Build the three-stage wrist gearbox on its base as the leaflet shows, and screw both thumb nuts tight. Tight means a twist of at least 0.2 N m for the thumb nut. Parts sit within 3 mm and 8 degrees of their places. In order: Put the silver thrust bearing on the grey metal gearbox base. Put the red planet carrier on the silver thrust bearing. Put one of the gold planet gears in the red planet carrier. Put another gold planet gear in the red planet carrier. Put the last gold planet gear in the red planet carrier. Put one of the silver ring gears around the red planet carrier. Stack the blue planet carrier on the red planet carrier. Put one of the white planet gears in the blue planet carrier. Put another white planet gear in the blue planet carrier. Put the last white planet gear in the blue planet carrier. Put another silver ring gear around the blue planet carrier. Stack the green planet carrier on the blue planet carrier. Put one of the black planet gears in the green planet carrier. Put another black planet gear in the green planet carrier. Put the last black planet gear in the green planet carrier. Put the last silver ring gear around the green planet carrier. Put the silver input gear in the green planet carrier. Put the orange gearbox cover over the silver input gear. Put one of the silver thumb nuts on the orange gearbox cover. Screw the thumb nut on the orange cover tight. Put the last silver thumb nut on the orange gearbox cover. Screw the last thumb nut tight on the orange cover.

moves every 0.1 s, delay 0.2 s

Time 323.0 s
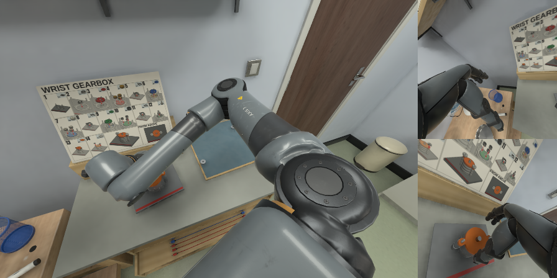C544 R442617325503600505512495599083t516496624i528596625m506596624r487541566e515549340 L390540277500600500589500454096t517513622i529394623m506393625r482393621e386523187 E462545

R500500500
Re502513500
Re506527500
R500500500e507531499
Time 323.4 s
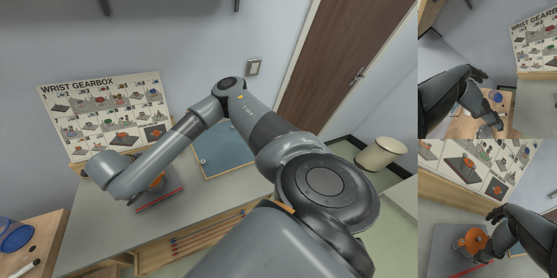C544 R442616325503600505512495599083t516496624i528596625m506596624r487541566e515548340 L390539277500600500589500454096t517513622i529394623m506393625r482393621e386523187 E462545

Re506532497
Re506530496
Re503521496
R500500500
